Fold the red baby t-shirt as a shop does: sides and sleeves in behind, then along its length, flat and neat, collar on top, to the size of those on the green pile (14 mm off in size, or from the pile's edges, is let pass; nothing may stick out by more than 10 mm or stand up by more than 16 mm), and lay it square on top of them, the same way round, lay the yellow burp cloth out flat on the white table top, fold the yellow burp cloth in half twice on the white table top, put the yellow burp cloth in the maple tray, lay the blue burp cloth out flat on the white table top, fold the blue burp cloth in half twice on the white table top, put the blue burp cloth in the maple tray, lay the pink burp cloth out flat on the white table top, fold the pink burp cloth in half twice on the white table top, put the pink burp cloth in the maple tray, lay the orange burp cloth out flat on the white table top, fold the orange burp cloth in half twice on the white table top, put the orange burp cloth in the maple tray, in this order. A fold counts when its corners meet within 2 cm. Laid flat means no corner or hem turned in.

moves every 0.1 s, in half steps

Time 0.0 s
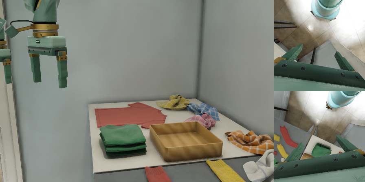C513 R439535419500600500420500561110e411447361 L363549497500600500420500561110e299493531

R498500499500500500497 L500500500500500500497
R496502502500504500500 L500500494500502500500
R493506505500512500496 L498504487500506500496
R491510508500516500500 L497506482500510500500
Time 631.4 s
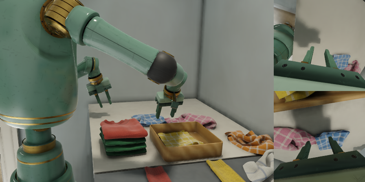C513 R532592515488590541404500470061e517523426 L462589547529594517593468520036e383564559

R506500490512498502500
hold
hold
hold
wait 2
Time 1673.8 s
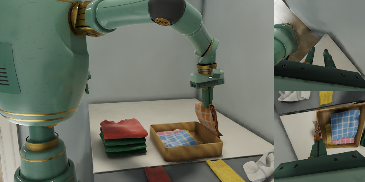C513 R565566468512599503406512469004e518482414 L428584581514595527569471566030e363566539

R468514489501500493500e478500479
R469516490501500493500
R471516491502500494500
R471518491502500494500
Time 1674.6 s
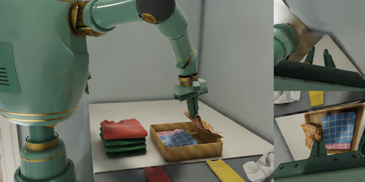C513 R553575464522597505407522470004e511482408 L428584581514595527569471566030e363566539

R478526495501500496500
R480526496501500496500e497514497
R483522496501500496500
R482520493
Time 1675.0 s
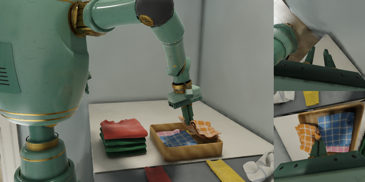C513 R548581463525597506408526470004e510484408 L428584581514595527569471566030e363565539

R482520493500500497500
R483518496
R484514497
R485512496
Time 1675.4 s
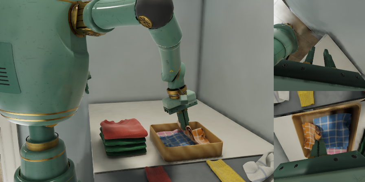C513 R545585462526596505408527470004e510485407 L428584581514595527569471566030e363565539

R485512496501500498500
R488512495
hold
hold
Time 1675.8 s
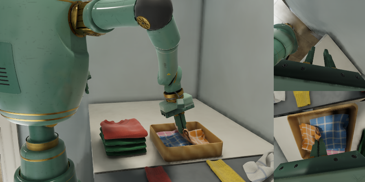C513 R542587461527596506409528470004e510486407 L428584581514595527569471566030e363565539

hold
hold
R497502500500498500500
R496506499499496502500
R493508499497494500500
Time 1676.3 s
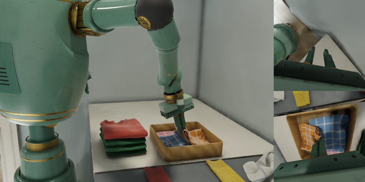C513 R542588461526596506409527469004e510486407 L428584581514595527569471566030e363565539

R491510498497492500500
R493508499497492500500
R491508498497492500500e498508499
R491508498499492502500e497506497
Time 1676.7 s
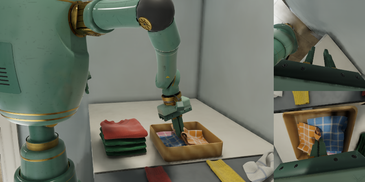C513 R540590460526596505411526462004e511487408 L428584581514595527569471566030e363566539

R493508499499492502500e503502503
R493508499497492500500
R493508499497492500500
R491508498499492502500e512492510
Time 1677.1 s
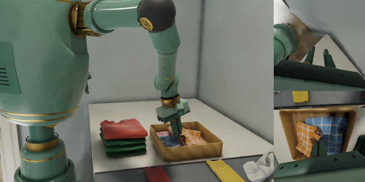C513 R539592460525597505413525457004e512487409 L428584581514595527569471566030e363566539

R493506499499492502500e512492510
hold
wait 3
R500500500
R500500500500500500514
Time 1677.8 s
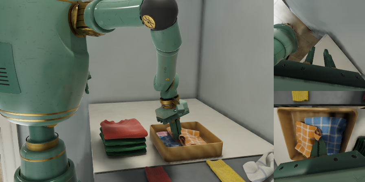C513 R538593460524597506415524454004e513486410 L428584581514595527569471566030e363566539

R500500500500500500504
R503498500500500500495
hold
R500498500500500500508
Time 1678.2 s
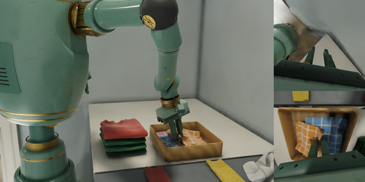C513 R538593460524597506415524454013e514486410 L428584581514595527569471566030e363566539

R500498500
R502498501500502500505
R502496501
hold
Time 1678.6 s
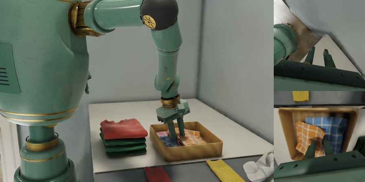C513 R539593460524597505414524454026e514486410 L428584581514595527569471566030e363566539

hold
hold
R496488499498498499500
R493478496
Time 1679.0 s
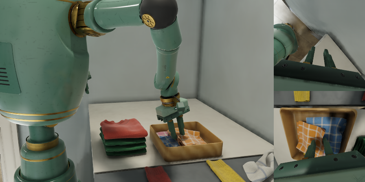C513 R538591460524597505415524453026e513485410 L428584581514595527569471566030e363566539

R493472496
R496470499
R498470499500502503500
R501472498499506507500e490486494
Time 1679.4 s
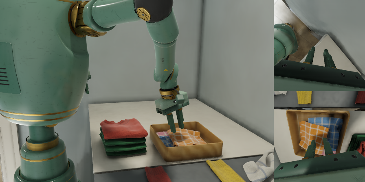C513 R537584460523597505414523454026e510481407 L428584581514595527569471566030e363566539

R506472500499508510500
R510474498499510510500
R513478498499510510500
R513480500499508510500
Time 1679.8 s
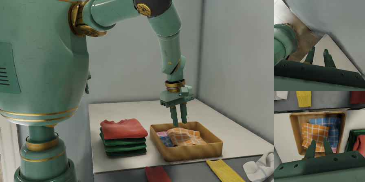C513 R539579459517599503410516460026e509478407 L428584581514595527569471566030e363566539

R514484502499506507500
R514488502500506506500
R510492501
R503498500
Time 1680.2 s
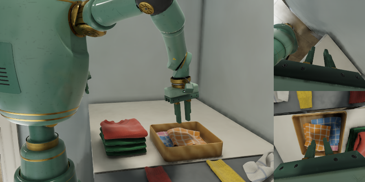C513 R542577460512599503408512464026e510476408 L428584581514595527569471566030e363566539

hold
hold
R510504495499500502500
R519510490499502504496
R526514485499502504500
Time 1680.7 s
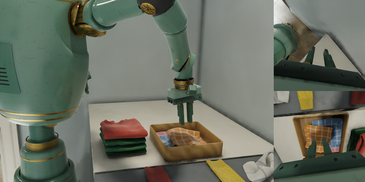C513 R544578459511599502407511464022e511477409 L428584581514595527569471566030e363566539

R528518482498502506496
R528520482499502507500e515514510
R529522485499502507496e515518510
R527526486498502506500
